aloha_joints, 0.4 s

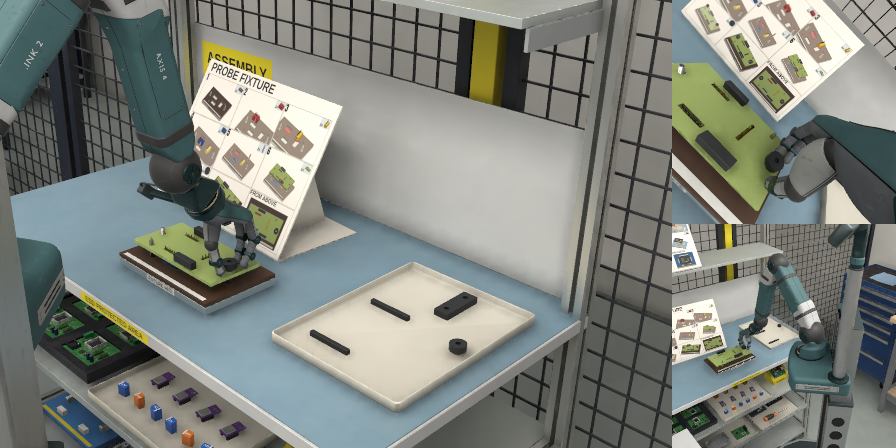R joints 41 35 132 -24 0, 416 -285 915, 0 0 -100, 76 -65 1, 30, tips 15 24 124, 24 71 125, 6 69 125. Torso joints 718. Base. Camera -906 -447 1608, 91 -1 -42, 0 -100 1
[0.707, 0.607, 2.305, -0.422, 0.000, 0.32, 0.015, 0.024, 0.124, 0.024, 0.071, 0.125, 0.006, 0.069, 0.125, 0.718, 0.000, 0.000, 0.000]

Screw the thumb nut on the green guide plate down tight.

[0.688, 0.612, 2.288, -0.408, 0.000, 0.31, 0.015, 0.025, 0.124, 0.024, 0.069, 0.125, 0.007, 0.069, 0.125, 0.718, 0.000, 0.000, 0.000]
